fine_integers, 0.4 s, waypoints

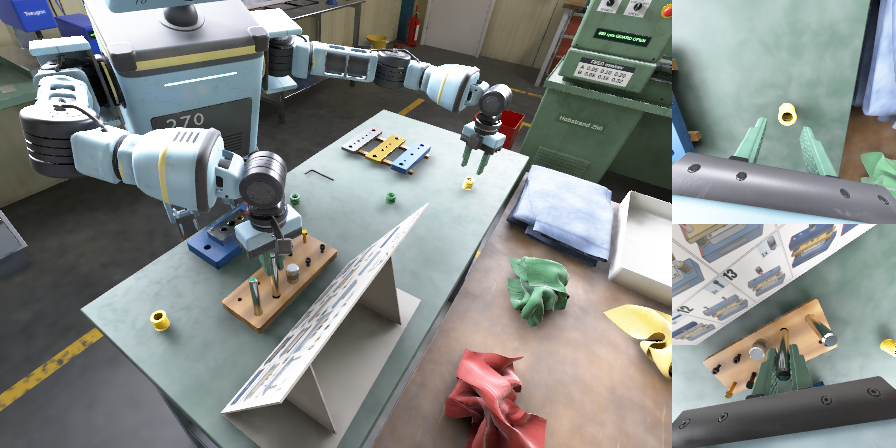R 571 -54 118, 0 0 -100, 6 -100 0, 15. L 507 660 78, 0 0 -100, 100 8 0, 46. Base. Camera 1017 -244 660, -59 45 -67, 57 82 4
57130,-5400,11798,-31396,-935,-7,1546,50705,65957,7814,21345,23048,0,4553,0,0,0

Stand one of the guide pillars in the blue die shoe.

51657,-3780,16759,-31522,-978,19,0,50663,65962,7813,21343,23049,1,4553,-7,-32,2
